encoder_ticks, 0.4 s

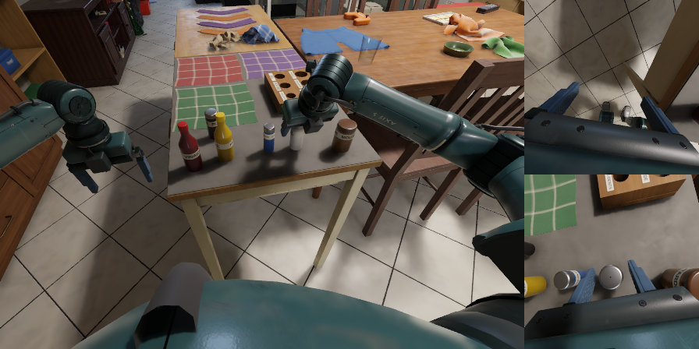R joints 58 47 -55 104 -131 84 -133, 556 -241 806, 50 -1 -87, 0 -100 1, 57. L joints 72 33 -73 78 74 -93 42, 543 195 755, 0 0 -100, 0 -100 0, 110. Torso joints 255. Base. Head -16 48. Camera 105 -22 1181, 64 -18 -74, -27 -96 0
2704,2585,1418,3237,558,3003,532,57,2863,2425,1220,2938,2885,984,2530,110,255,0,0,2048,1868,2594

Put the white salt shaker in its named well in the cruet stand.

2704,2585,1418,3237,559,3003,531,47,2863,2425,1220,2938,2885,984,2530,110,255,0,0,2048,1868,2594
